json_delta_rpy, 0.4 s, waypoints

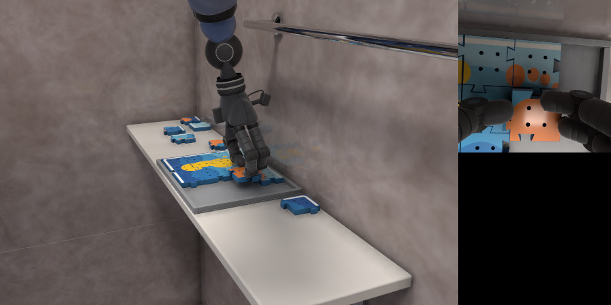R 790 -220 37, 18 -9 -98, 0 -100 9, 35, tips 0 -32 160, 15 15 157, -15 36 162. Base. Camera 393 -1073 403, 36 87 -33, 92 -38 0

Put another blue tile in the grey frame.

{"arm": {"position": {"x": -0.6, "y": 0.7, "z": -2.5}, "rotation": {"roll": 0.6, "pitch": 1.3, "yaw": 0.0}, "grip": 0.13, "thumb": {"thumb_x": 0.0, "thumb_y": 9.0, "thumb_z": -4.2}, "index": {"index_x": 0.0, "index_y": -0.1, "index_z": 0.1}, "middle": {"middle_x": 0.0, "middle_y": -16.5, "middle_z": -6.2}}, "base": {"forward": 0.0, "left": -0.1, "turn_left": 0.0}}
